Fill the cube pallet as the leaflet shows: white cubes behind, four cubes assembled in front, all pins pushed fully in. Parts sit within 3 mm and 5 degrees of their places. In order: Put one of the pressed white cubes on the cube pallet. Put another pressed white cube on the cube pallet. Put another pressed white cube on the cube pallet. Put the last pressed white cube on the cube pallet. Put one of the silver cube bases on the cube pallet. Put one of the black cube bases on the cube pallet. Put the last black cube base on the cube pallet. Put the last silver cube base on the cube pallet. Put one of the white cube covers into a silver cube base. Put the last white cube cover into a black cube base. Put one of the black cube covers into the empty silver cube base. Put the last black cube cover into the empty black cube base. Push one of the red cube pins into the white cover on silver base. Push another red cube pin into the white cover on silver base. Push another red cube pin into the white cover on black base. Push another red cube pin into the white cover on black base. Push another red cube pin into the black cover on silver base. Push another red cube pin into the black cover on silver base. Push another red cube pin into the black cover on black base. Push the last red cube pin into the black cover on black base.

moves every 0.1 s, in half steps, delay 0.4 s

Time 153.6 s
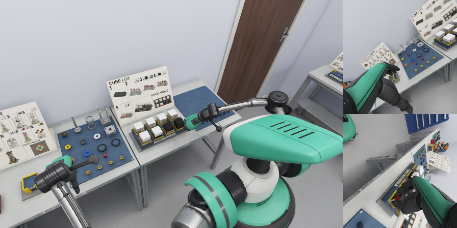C546 R540725443489578562419529449004t515536624i523556626m507554625r490542557l478541552e644665438 L422670331501600499552499415096t515512623i521394624m504394625r487393622l472396602e490649255

R459510454532480496500
R458514456532480496500
R457514458531480498500
R456514459531480498500t499507498m499497499r500501499l500501499
R456514459534480497500t499506498e424504478
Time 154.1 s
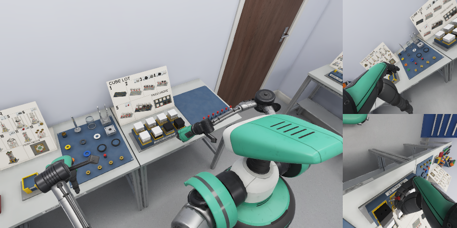C546 R528726431478558579430547446004t515536624i523556626m507554625r490542557l478541552e628664439 L422670331501600499552499415096t515512623i521394624m504394625r487393622l472396602e490649255

R456518459532480496500e426502475
R454516461532480496500t500507498i499495498
R456516461532480496500t501508498m500496499
R456518461531480498500t501507498m500497499
R455518463531478498500t501508497m500496498e446522468
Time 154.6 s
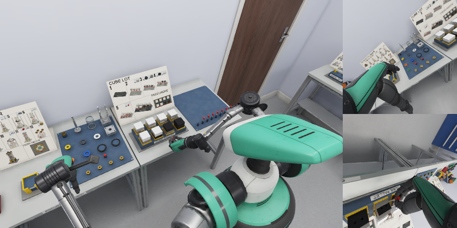C546 R516729420465534587441564451004t515536624i523556626m506554625r490543556l478542551e608666435 L422670331501600499552499415096t515512623i521394624m504394625r487393622l472396602e490649255

R455516463531478498500t501509497i499494498e458540471
R458514467529480497500e470552474
R460510472525484498500e477548477
R465508489518488499500e489540484
R472504510509492499500e504534495
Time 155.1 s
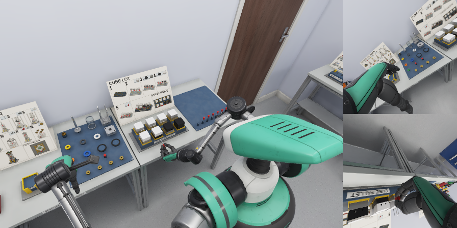C546 R503733410450509586451579463003t515536624i523556625m506553625r490543556l478542551e591669427 L422670331501600499552499415096t515512623i521394624m504394625r487393622l472396602e490649255

R482500516504496500500e510528502
R492500509t500506498i499495498m500498499e510522502
Re506514501
hold
hold
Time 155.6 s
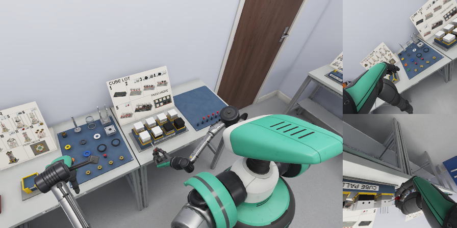C546 R492735406440495580457586473003t515536623i524555625m506553625r490543556l478542551e587681422 L422670330501600499552499415096t515512623i521394624m504394625r487393622l472396602e490649255

hold
hold
hold
hold
R496498505498502499500
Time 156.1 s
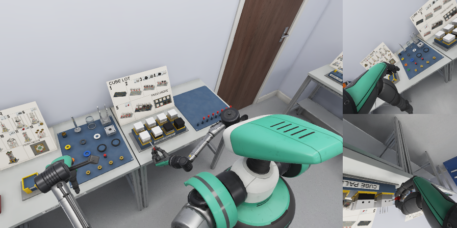C546 R491735407439494579457587474003t514536624i524555625m506553625r490543556l478542551e588684422 L422670331501600499552499415096t515512623i521394624m504394625r487393622l472396602e490649255

R492498509496504498500
R491500511495504496500
R491500511495502496500
R491498511494502498500
R493498512494504498500
hold
R497500501t502506498
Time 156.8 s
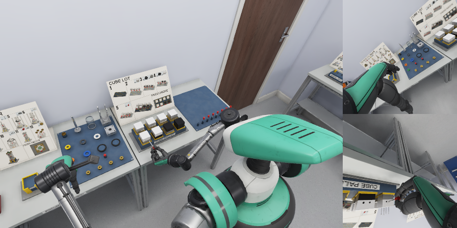C546 R490735408441496580458586473003t514536624i524555625m506553625r490543556l478542551e588684422 L422670331501600499552499415096t515512623i521394624m504394625r487393622l472396602e490649255

hold
hold
hold
hold
hold
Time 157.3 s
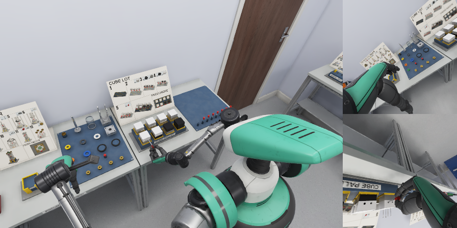C546 R489735411442500582459586471003t514536623i524555625m506553625r490543556l478542551e587684422 L422670331501600499552499415096t515512623i521394624m504394625r487393622l472396602e490649255

R498498504
R497496507498502499500
R496498509
R494498508
hold
R499498502
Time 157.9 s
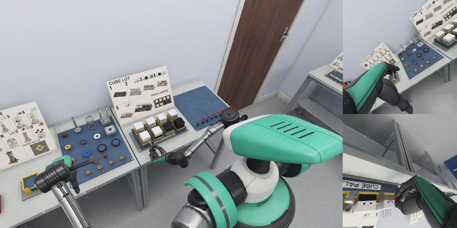C546 R488735411442501582459586471003t515536623i524555625m506553625r490543556l478542551e587684422 L422670331501600499552499415096t515512623i521394624m504394625r487393622l472396602e490649255

R500500500
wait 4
R490498518502500501500
R479498533502502501500
R475498537e499510497
R478498532t500506499m500498500e503522497
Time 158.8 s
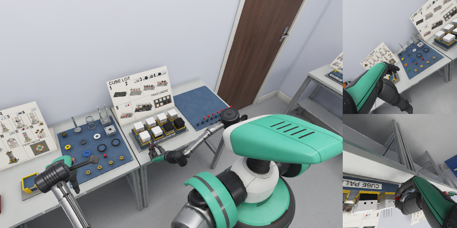C546 R487735413443501582459586470003t515536623i524555625m506553625r490543556l478542551e587683422 L422670331501600499552499415096t515512623i521394624m504394625r487393622l472396602e490649255

R483500525
R488498517
R494500508
hold
R498500504t501508498i499495498m500498499
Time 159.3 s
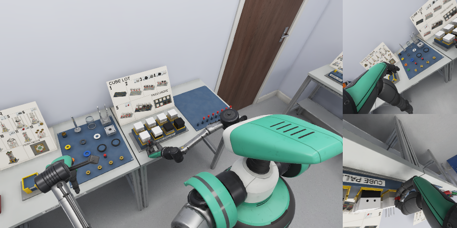C546 R483735419444501583459586471003t515536623i524555625m506553625r490543556l478542551e587686421 L422670331501600499552499415096t515512623i521394624m504394625r487393622l472396602e490649255

Rt501509497i499494498
Rt501511497m500497498
hold
Rt501508498i499495499m500498499
Rt500502499i499498499m500499500
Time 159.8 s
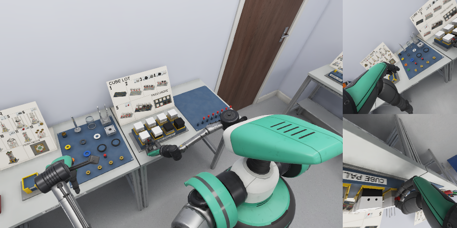C546 R482735422444501583459586471003t515536624i524555625m506552626r490543556l478542551e587686421 L422670330501600499552499415096t515512623i521394624m504394625r487393622l472396602e490649255

Rt500499500i500501500m500501500
Rt500498500i500502500m500501500
Rt500498500i500503500m500503500
Rt500497500i500504500m500503500
Rt500494500i500507500m500508500r500499501l500499501
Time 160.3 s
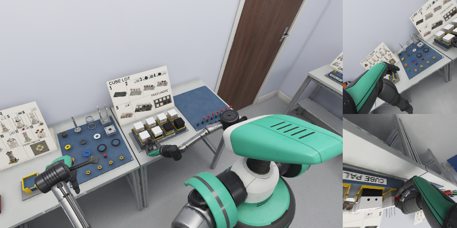C546 R482735421444501583459586471003t515535624i524555625m506553626r490543556l478542551e587686421 L422670330501600499552499415096t515512623i521394624m504394625r487393622l472396602e490649255

Rt501489500i501512501m500513500r500498504
Rt501489500i500513501m500510500r500499504l501498505
Rt501490500i500512501r500499507l501499503
Rt500498500i499509501l501499506
Rt500504500r500499505
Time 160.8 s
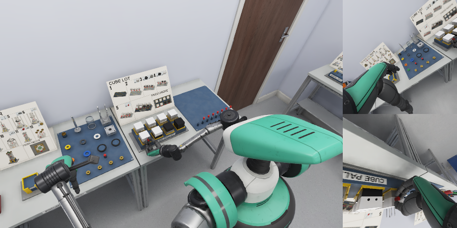C546 R481735422444501583459586471012t514531624i524559624m506559625r490542557l478541551e587686421 L422670330501600499552499415096t515512623i521394624m504394625r487393622l472396602e490649255

R503502499i500508501l500499504
R515500485500502500500
R532500472496504500500i501506501
R546494485486510503500i501500501
R554486512476516505500i501495500
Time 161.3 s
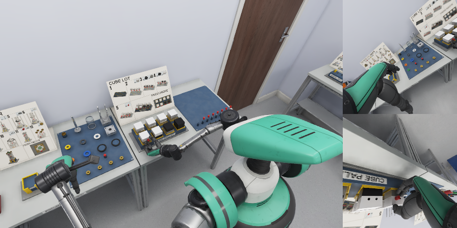C546 R482735422444501583459586471028t515524624i523567624m506567625r490540565l479540558e587686421 L422670330501600499552499415096t515512623i521394624m504394625r487393622l472396602e490649255

R559482530470520504500i500494500
R561482535468520504500i500495500
R563482536468522504500i500497500
R563482536468522504500
R563482536468522504500
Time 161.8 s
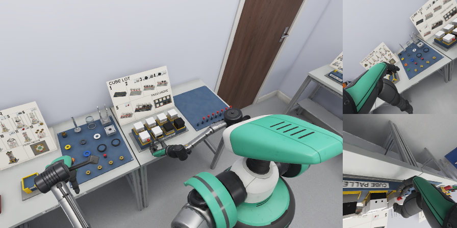C546 R492733420451510586454582465027t515526624i524571626m506567625r490540566l478539559e593687425 L422670330501600499552499415096t515512623i521394624m504394625r487393622l472396602e490649255

R562482538467522505500e566490524
R562484538467522505500
R561484540466522503500
R561486539466520503500
R559486541468520504500
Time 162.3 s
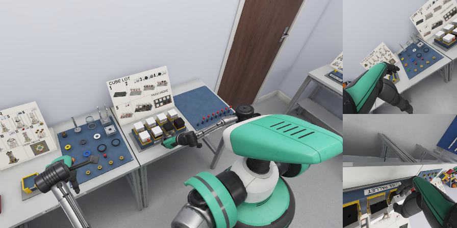C546 R509730429466534588443567452025t515526624i524567626m506567625r490540566l478539559e609686433 L422670331501600499552499415096t515512623i521394624m504394625r487393622l472396602e490649255

R558488542468522504500
R559490545468522504500
R559492545468522504500
R558494547466520503500
R557494549466520503500
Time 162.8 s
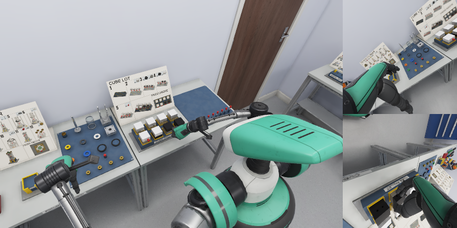C546 R524727438478556580432550446025t515526624i524567626m506567625r490540566l478539559e628684437 L422670331501600499552499415096t515512623i521394624m504394625r487393622l472396602e490650255

R557496551468522504500
R556498552468522504500
R554498552468520504500e546488489
R556498552468520504500
R556498552466522503500
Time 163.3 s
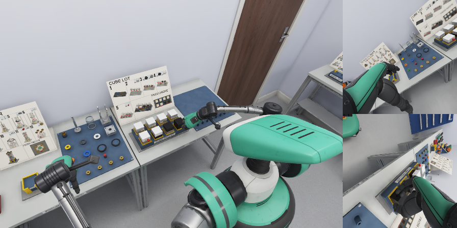C546 R540726450489577563421531448025t515526624i524567626m506567625r490540566l478539559e645683436 L422670331501600499552499415096t515512623i521394624m504394625r487393622l472396602e490650255

R556500552466522503500
R556500552468520504500
R554500552470520504500
R550504546472518503500
R536514533480512502500
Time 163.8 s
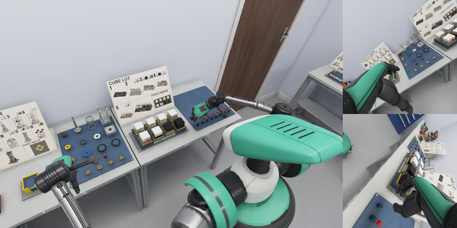C546 R557726463496593536410512459025t515526624i524567626m506567625r490540566l478539559e657681433 L422670331501600499552499415096t515512623i521394624m504394625r487393622l472396602e490649255

R520524519487508501500
R508518508
R503508503
R502502501500500500500
hold
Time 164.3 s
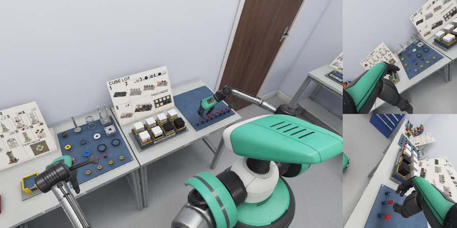C546 R569728473496599513404500471025t515526624i524567626m506567625r490540566l478539559e662681431 L422670331501600499552499415096t515512623i521394624m504394625r487393622l472396602e490649255

hold
hold
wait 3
R500512500500502500500
R502526501
R503532499500502500500
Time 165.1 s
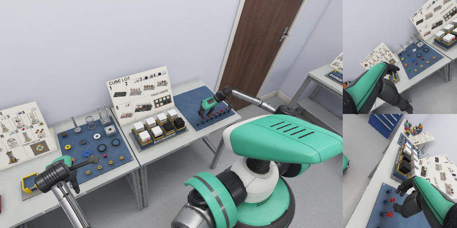C546 R570730474496599512404500472025t515526624i524567626m506567625r490540566l478539559e661682431 L422670331501600499552499415096t515512623i521394624m504394625r487393622l472396602e490649255

R501526498
R501516498
R500506500e499494502
hold
hold
hold
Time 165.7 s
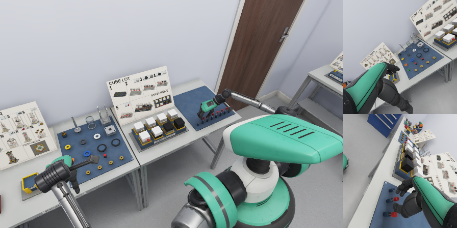C546 R570736474497599512403500474025t515526624i524567626m506567625r490540566l478539559e662684430 L422670331501600499552499415096t515512623i521394624m504394625r487393622l472396602e490649255

Rt500504501i500494500m500495500
hold
R500498500t500504500i500494500m500495500
Rt500506500i500493500m500495500
Rt500506500i500494500m500495500
Ri500493500m500495500
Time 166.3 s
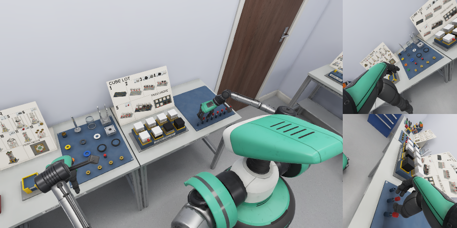C546 R570737474497599512404500474024t515527624i524566626m506566625r490540566l478539559e662683430 L422670331501600499552499415096t515512623i521394624m504394625r487393622l472396602e490649255

Rt500506500i499493500m500495500
Rm500495500
Rt500504499i499497499m500499499
Rt501508497i499496498m500497498r500500499l501500499
R500490500t501513495i499495497m500496496r500500497l501500497
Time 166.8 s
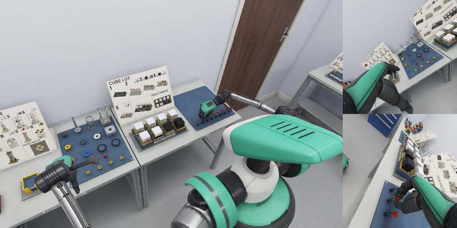C546 R570737474497599512403500474007t515535625i524556626m506558626r490540566l478539559e662683430 L422670331501600499552499415096t515512623i521394624m504394625r487393622l472396602e490649255

R500472500t501513495m500494497
R500456500i498494498m500493497r500500497
R502452501r500500497l501501497
R496458494503498499500t501511497
R486466483509494499500r500500497
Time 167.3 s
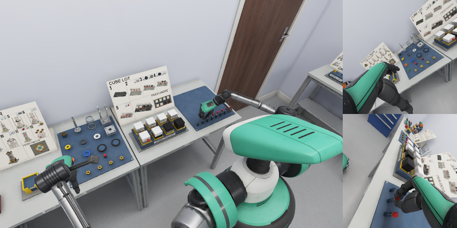C546 R570736474497599512404500474003t515537625i524552626m506556625r490540565l479539558e662683430 L422670331501600499552499415096t515512623i521394624m504394625r487393622l472396602e490649255

R471480466516488498500r500500497l500500498
R458492451526484496500
R449498441530480496500
R446500438532480496500t501512496i499495498r499501498l500501499
R446502438532480496500e478498510
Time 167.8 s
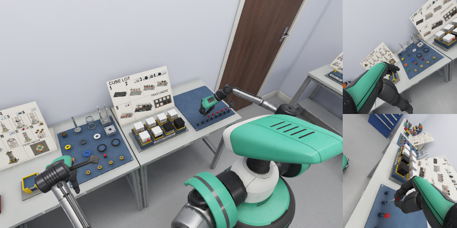C546 R569725473496599515404501472002t515537624i524552626m507556625r491540560l480540554e662680431 L422670331501600499552499415096t515512623i521394624m504394625r487393622l472396602e490649255

R446502438532478496500e471498512
R446500438532478496500m499492496r500501499l500501499e464502513
R446502438534478497500e458504512
R448504438534478497500
R447504440532478496500r500502499
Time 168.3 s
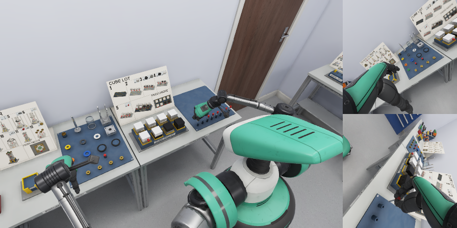C546 R557724461496593537409512460002t515537625i524552626m507556626r490540558l479540552e658680433 L422670331501600499552499415096t515512623i521394624m504394625r487393622l472396602e490649255

R447506442532480496500
R446506444532480496500
R446508444532478496500
R445510446532478496500
R444510448532478496500
